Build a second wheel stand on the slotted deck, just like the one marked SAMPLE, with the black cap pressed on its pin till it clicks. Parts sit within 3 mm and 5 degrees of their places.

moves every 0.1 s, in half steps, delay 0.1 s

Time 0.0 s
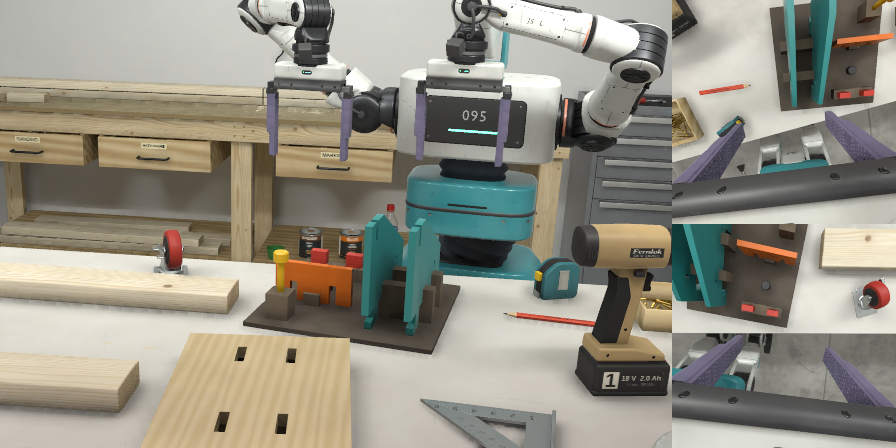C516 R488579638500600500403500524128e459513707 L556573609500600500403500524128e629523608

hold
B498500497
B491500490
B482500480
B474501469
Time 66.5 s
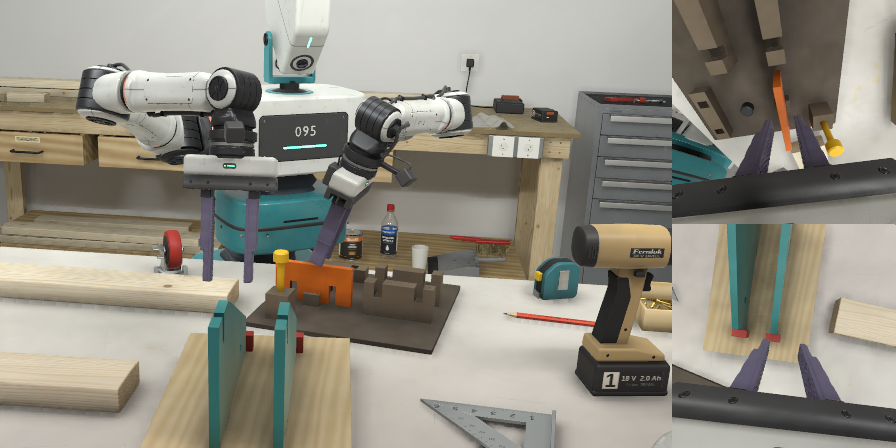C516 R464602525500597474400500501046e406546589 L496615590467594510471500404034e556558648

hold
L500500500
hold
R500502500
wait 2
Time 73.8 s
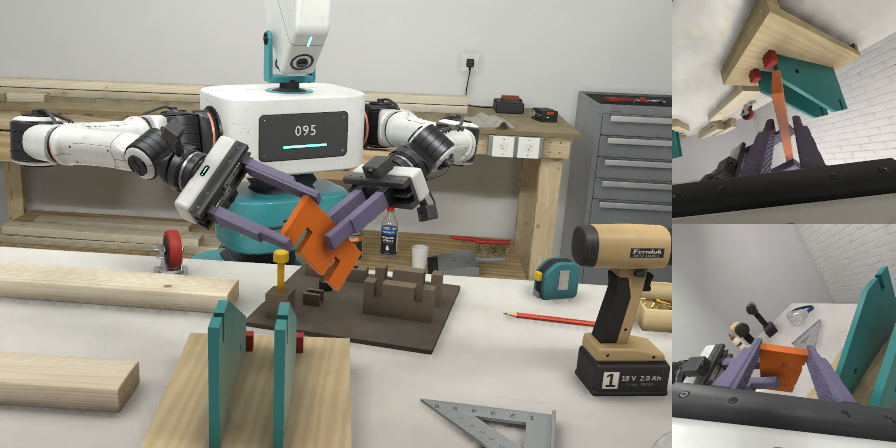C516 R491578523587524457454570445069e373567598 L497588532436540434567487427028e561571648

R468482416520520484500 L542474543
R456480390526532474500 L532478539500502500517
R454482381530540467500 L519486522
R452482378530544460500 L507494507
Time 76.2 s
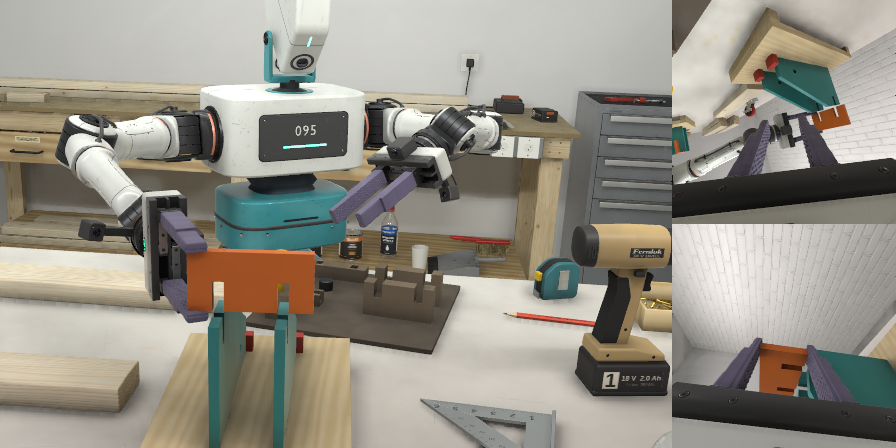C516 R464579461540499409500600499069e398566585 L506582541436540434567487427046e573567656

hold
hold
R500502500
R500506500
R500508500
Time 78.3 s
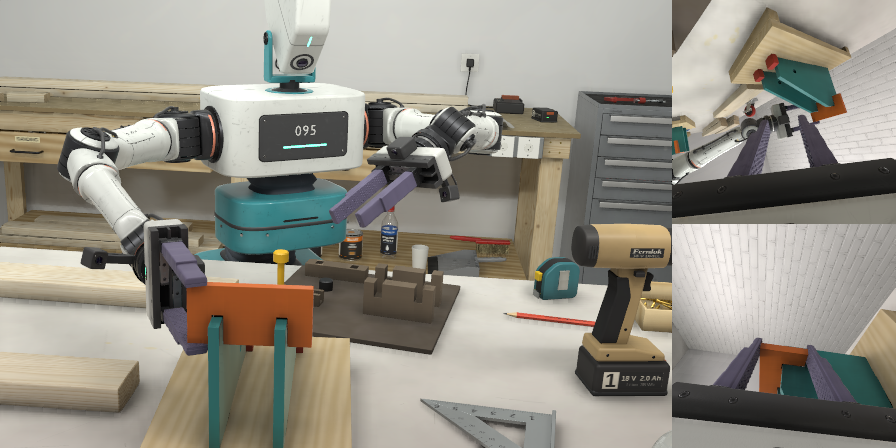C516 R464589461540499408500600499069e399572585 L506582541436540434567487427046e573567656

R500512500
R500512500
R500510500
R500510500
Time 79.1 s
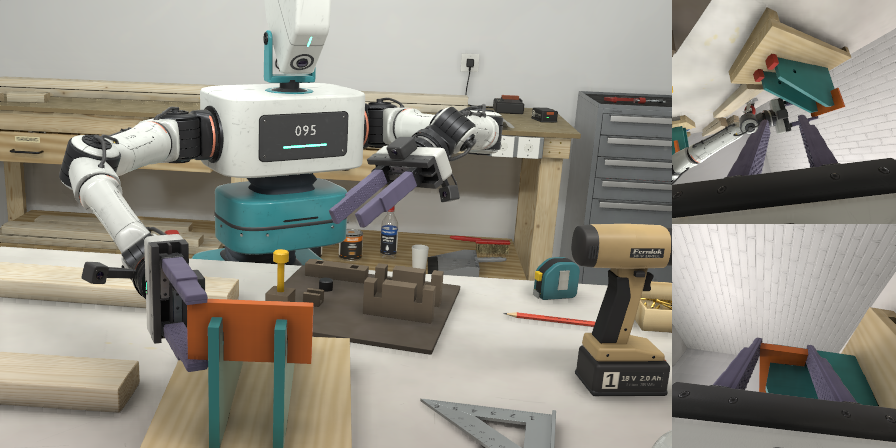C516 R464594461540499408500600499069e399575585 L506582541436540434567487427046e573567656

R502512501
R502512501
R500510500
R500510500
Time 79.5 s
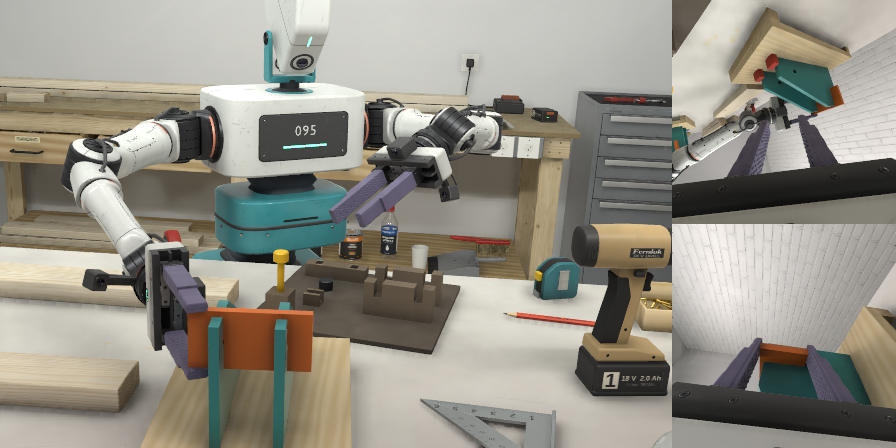C516 R464597461540499408500600499069e400576584 L506582541436540434567487427046e573567656

R500510500
hold
hold
R500502500500500500515
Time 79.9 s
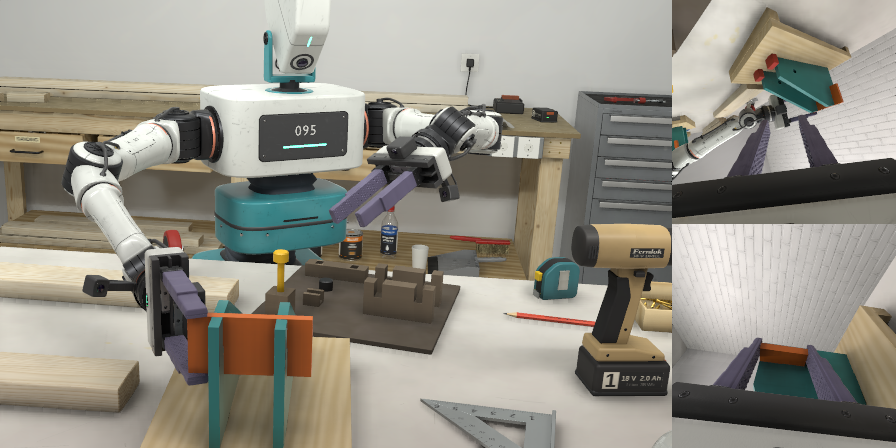C516 R464598461540499408500600499069e400577584 L506582541436540434567487427046e573567656

R500500500
hold
hold
hold
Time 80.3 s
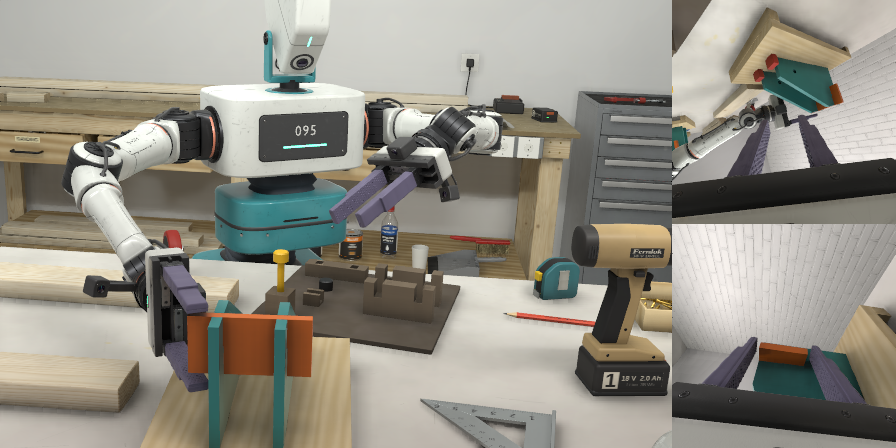C516 R464598461540499408500600499084e400577584 L506582541436540434567487427046e573567656

R498498503 L502500504501500498500
R491498518 L511500521503502495500
R484500533 L521502542505506492500
R481500533 L537506568511510483500
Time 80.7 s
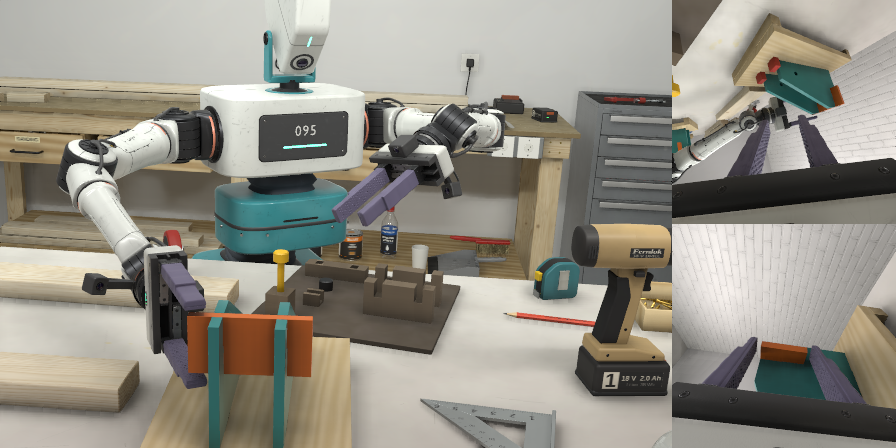C516 R463598463540499408501600499084e398577585 L507582544437542435566486426046e574566657

R480498521501498503500 L547512591516514475496
R466490505505496508500 L554520605519518467500e538452552
R445482494507494511500 L559524613523522460500
R425472491508490517500 L559524613525524457500
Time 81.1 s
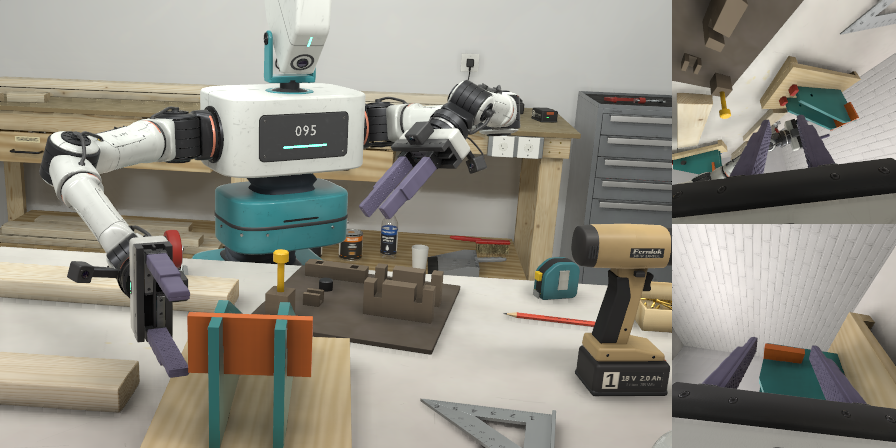C516 R456596467541503409497600501084e390574588 L519585565441562448554482418042e583559667

R411466491511488524500 L559526608524524454500
R410462505512488529500 L563526610525524449500
R417458526510488532462 L567524615525526445500e498448529
R439460552510488532500 L570522617526526440500e494446532
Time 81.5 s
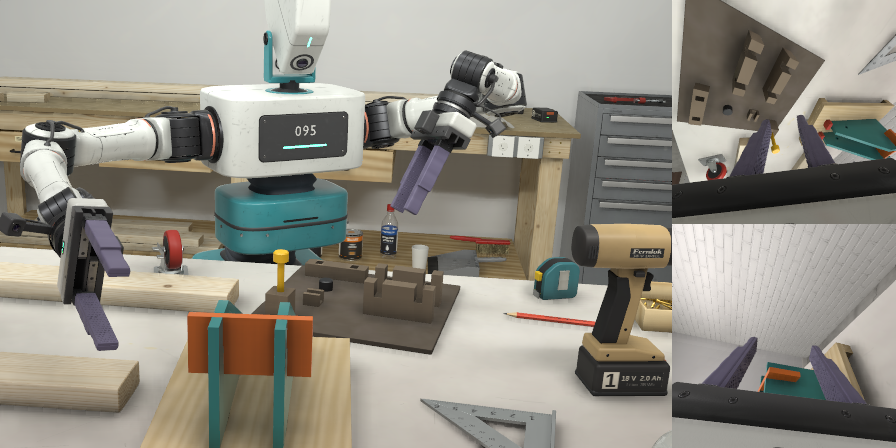C516 R437589467547518414477597508084e379571594 L532591589462587469532481407042e587550676

R462468571510488532500 L570518617526524440500e494452532
R490478591510488537500e449482548 L572516614523520441500e499460535
R513486607508490543500 L573514610520520442500e500464538
R527490614508492548500 L571512609516518444500e503470544
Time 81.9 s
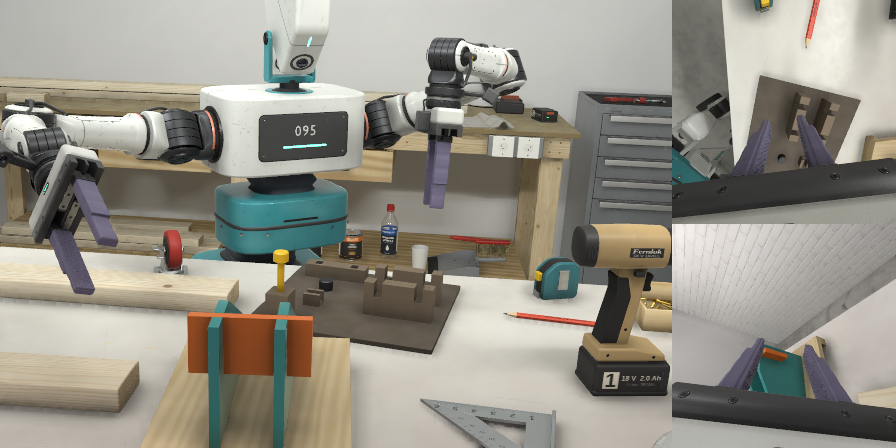C516 R431582484547538420451586512052e367564604 L548595614500599488508488401042e587540684

R541496615507492549500 L570512610514516445500e507476549
R549502614504494550500 L573512610511514448500e509482553
R555506612501496548500 L571510606508512453500e510486559
R558508610499498547500 L561512595507510462500e506482563
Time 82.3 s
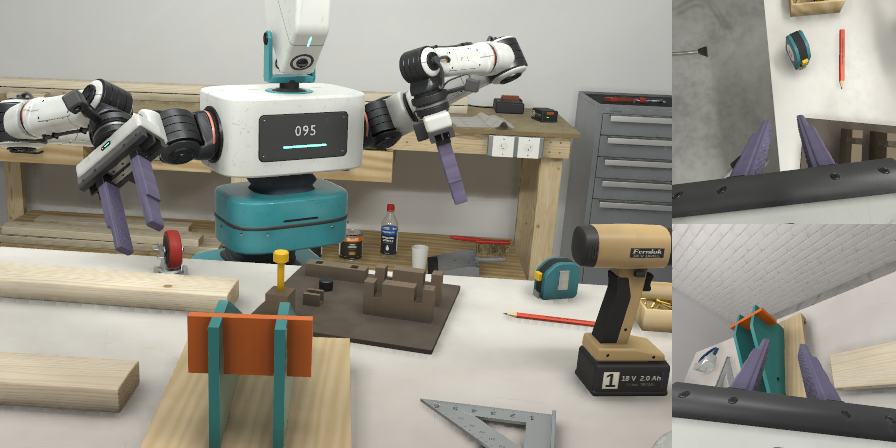C516 R439581509532555423423562512046e362563610 L564597638538592493493495400042e589535696

R559510608498498544500 L550514581505506470500e500482559
R563514606498500541500 L537512561504504479500e498484548
R566516605496502540500 L524510544503502488500e498492534
R567520604495504535500 L514506523
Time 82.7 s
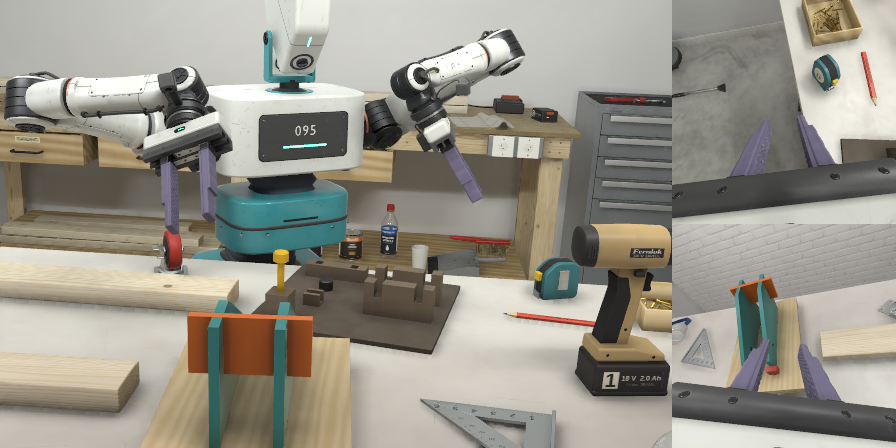C516 R452583533513560421407534511046e369553606 L574600654556583492487499401042e590532709

R569524605494504532500 L505502508501500498500
R567530604494504529500e634418475
R565532603494506525500e652426484
R564538602493506522500e661446492
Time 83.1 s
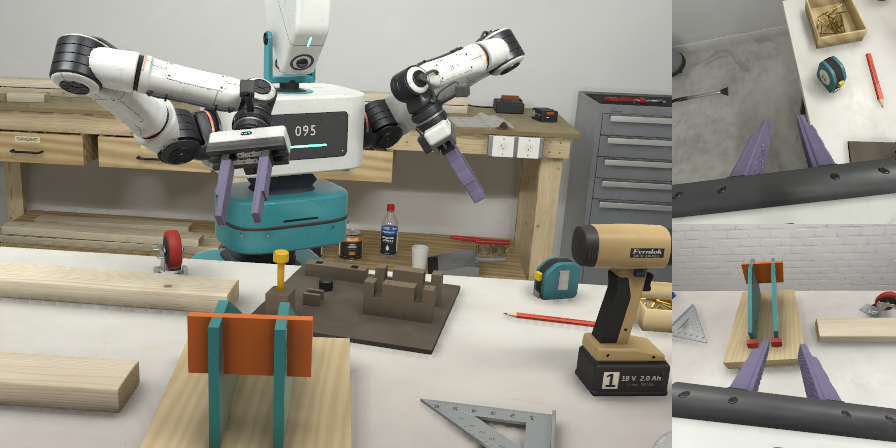C516 R466588555496556417402513514046e393535599 L575600655557582492487499401042e590532712

R561544598494504517500e667454516 L500502500
R552548587496504514500e653458535
R537548573496504510500e629470546
R523544554500502504500e590490533
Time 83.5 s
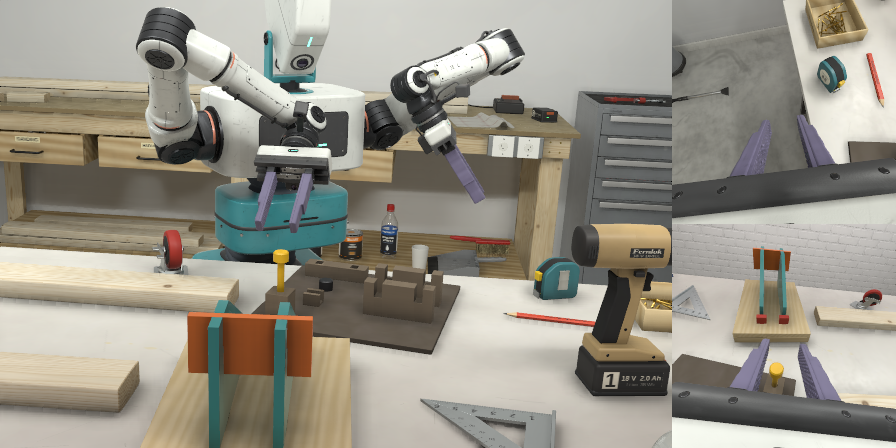C516 R479597575485550415402501518046e429523602 L575601655557582493487500401042e590532712

R513534536
R505522518
R501510506
hold
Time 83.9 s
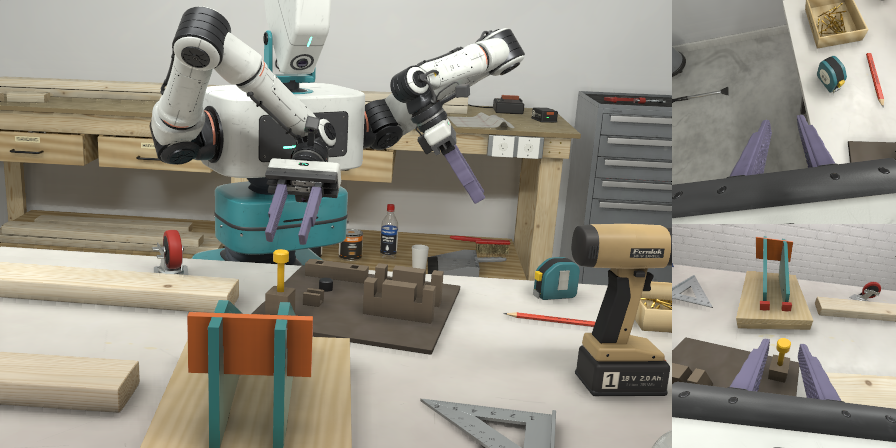C516 R481603582484550415402500518046e443523606 L575601655557582492487500401042e590532712

hold
R496508483
R494518468
R493522462
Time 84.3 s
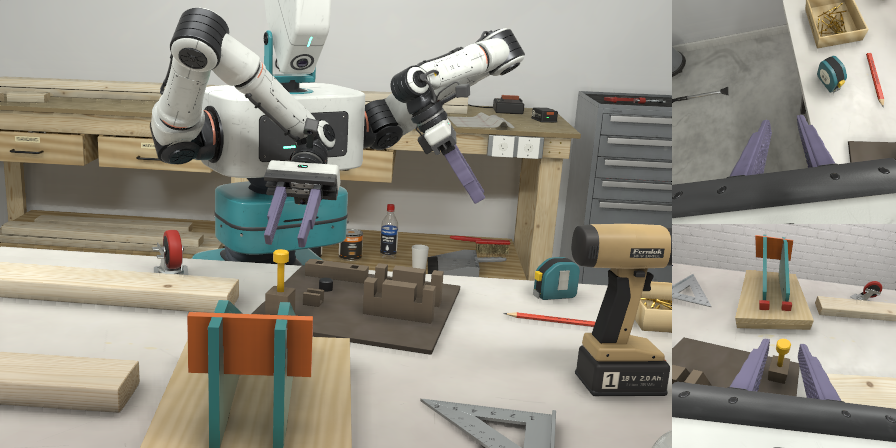C516 R480605578484550415402500518046e441524604 L575601655557582492487500401042e590532712

R494518468500500500460
R497510482500500500460
R500504493500498500460
R501500498500498500469
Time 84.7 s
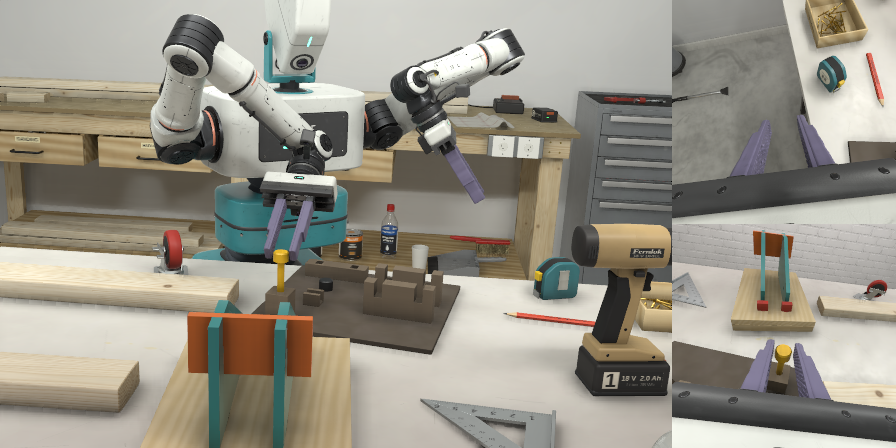C516 R479608574484550415402500518025e440526602 L575601655557582492487500401042e590532712

R500500500500500500500
hold
R500496500
R500478500
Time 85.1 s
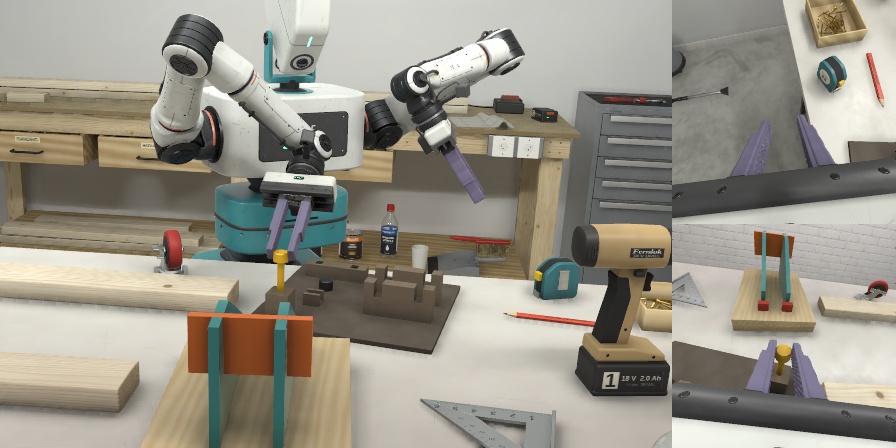C516 R479608574484550415402500518024e440526602 L575601655557582492487500401042e590532712

R500458500
R500446500501500498500
R504442498504500498500
R517442485520498491500
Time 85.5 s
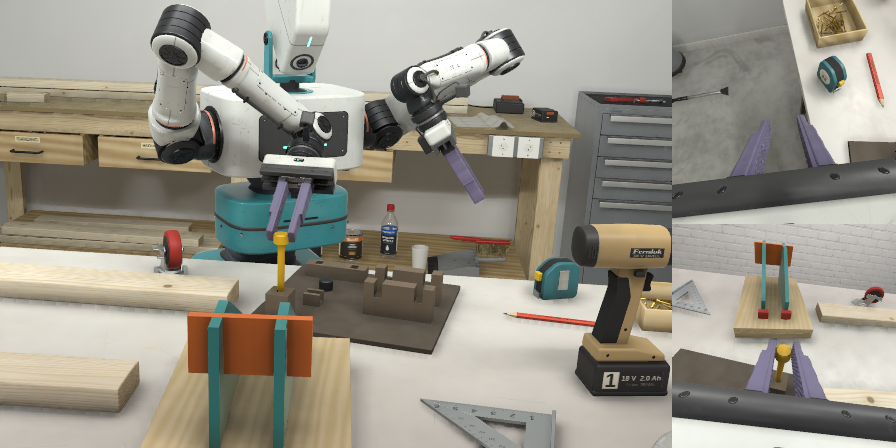C516 R480598574485551415402501518024e434522604 L575601655557582492487500401042e590532712

R533446471536496480500
R545458458546496468500
R556470452553496458500
R560478453551498452500
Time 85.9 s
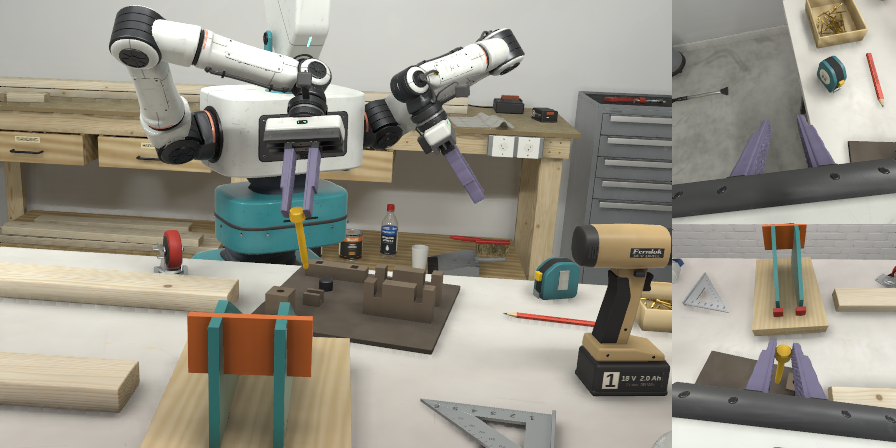C516 R488587567499575434403514518024e417523602 L575601655557582492487499401042e590532712

R562484454549502448500e460548470
R562490454547508444500e468550473
R562492454543512442500
R561494451540516440500
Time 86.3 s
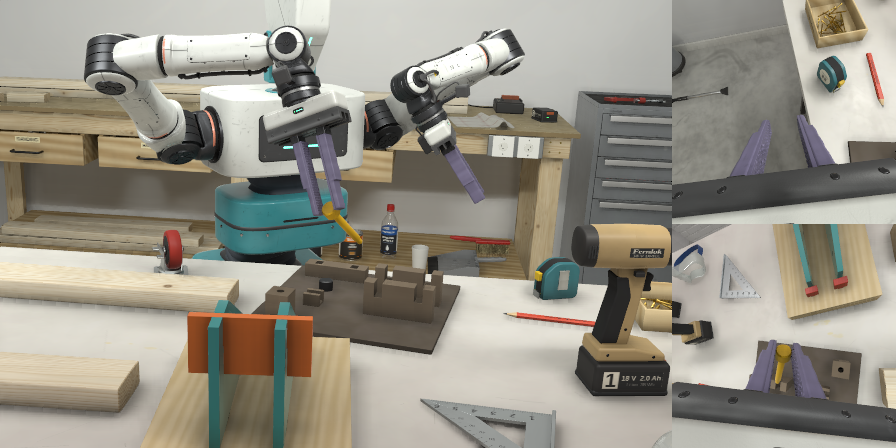C516 R501584556531588465415543532024e408534595 L575601655557582492487499401042e590532712

R562492447536520440500
R562492442531522444500
R558494442526520450500
R545498455520516465500
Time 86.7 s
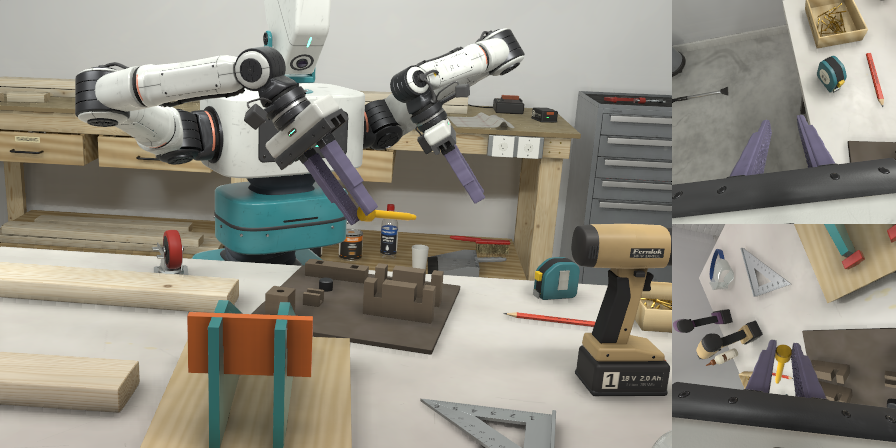C516 R516582542566572480449563559024e405549588 L575601655557582492487499401042e590532712

R531502470511510479500
R518502486505504489500
hold
hold
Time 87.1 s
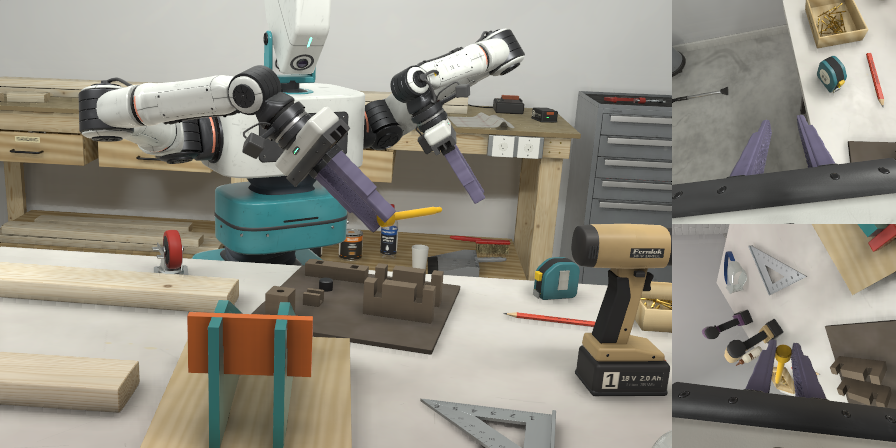C516 R520582537573566481459564564024e407553586 L575601655557582492487500401042e590532712

hold
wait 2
R501500503
hold
hold
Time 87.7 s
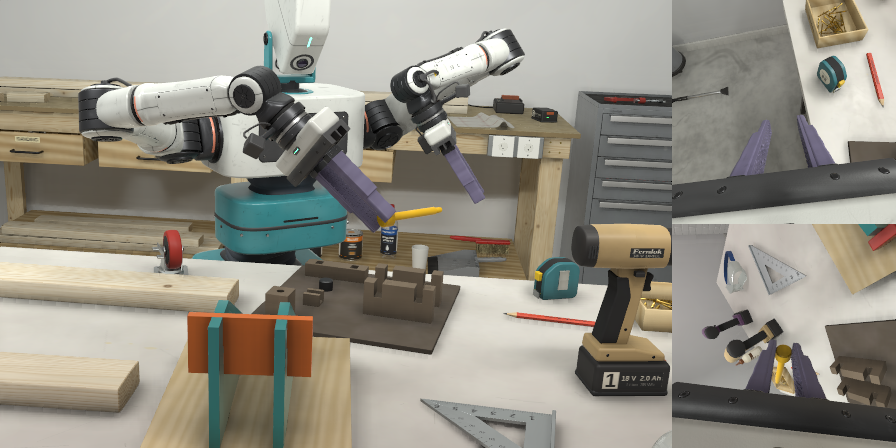C516 R520582538572566481458564564024e406553586 L575601655557582492487500401042e590532712

hold
B500500497
B501500487
B503500474
R497502498 B504500461
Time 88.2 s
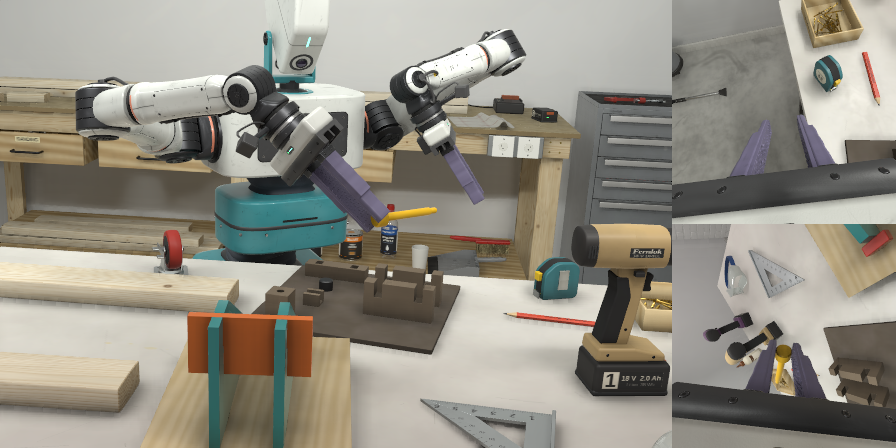C516 R516582536572566479460564565024e405553587 L574601652556582491485499401042e591532710

R497502498 L499500497 B505500449
R497500501500502500500 B506500440
B507499433
R498500499 B507499429
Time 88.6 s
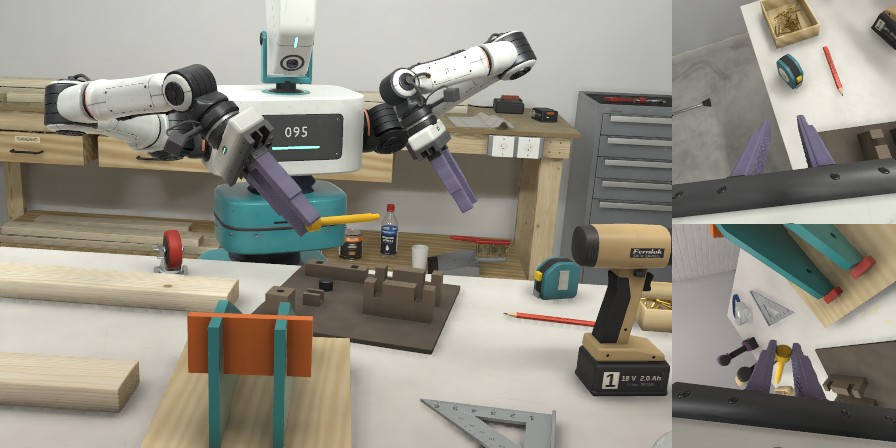C516 R489582528567566466472564571024e389553596 L566601633554582482469500405042e592532689

L498500499 B507500427
B507500429
B506499433
B506499439
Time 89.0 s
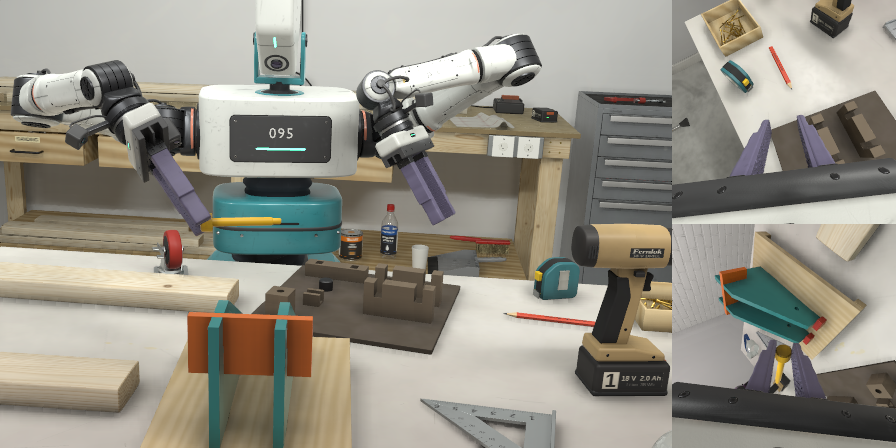C516 R451582525558566452489564576024e369553613 L550601610549582470449500414042e587532659

B505500448
B504500459
R504500500 B503500471
Re503492499 L502500501 B501500485
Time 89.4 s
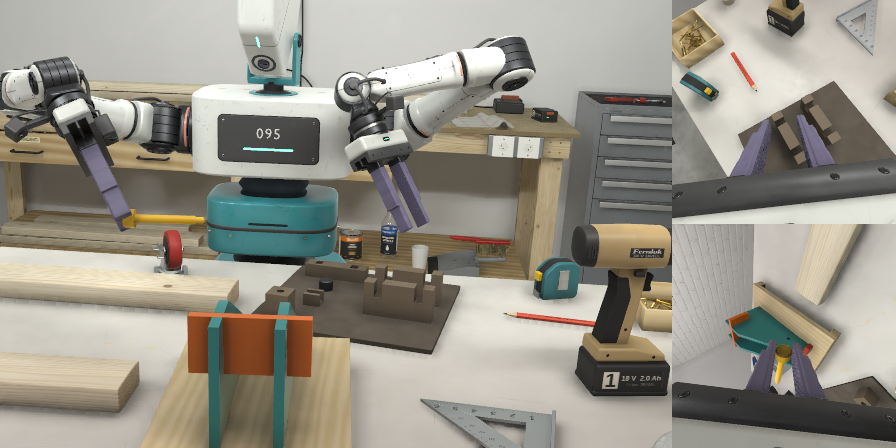C516 R426582527550566444500564576024e357553628 L537601597544582463436500423042e580532637

R504500498 L503500502
R504498500 L503500502500500500500
hold
hold
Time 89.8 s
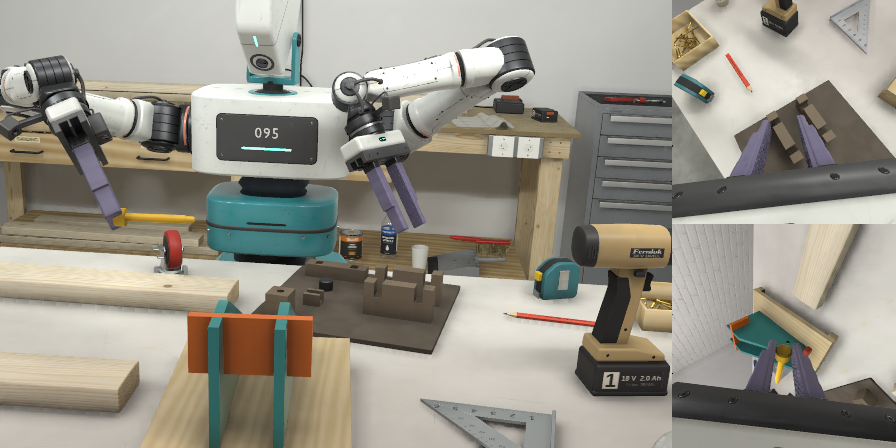C516 R425582528549566444501564577024e356552631 L536601596543582463435500424042e579532634

R500500500500498500500
hold
R500500500
hold
hold
